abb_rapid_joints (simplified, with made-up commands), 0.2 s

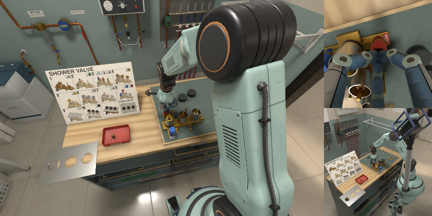R joints -4 25 105 -1 44 53, 471 34 92, 0 0 -100, 66 -75 0, 0, tips 0 -7 144, 6 4 144, -7 3 144. Torso joints 285. Base. Head -17 52. Camera 43 188 669, 59 -18 -78, -30 -96 0
MoveAbsJ [-4.0,24.8,104.5,-0.8,43.7,53.3], v10, fine, tool0;
g_MoveTo 0.0;
Set_thumb [0.0,-7.3,143.8];
Set_index [5.8,4.2,144.0];
Set_middle [-7.1,3.3,144.0];
Set_torso [284.8];
Set_base [0.0,0.0,0.0];
Set_head [-17.2,51.6];

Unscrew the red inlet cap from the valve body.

MoveAbsJ [-4.1,25.4,104.2,-1.0,43.9,24.5], v20, fine, tool0;
Set_thumb [0.0,-7.6,144.6];
Set_index [5.3,3.2,144.0];
Set_middle [-5.7,3.3,144.0];
Set_base [-0.1,0.1,0.0];
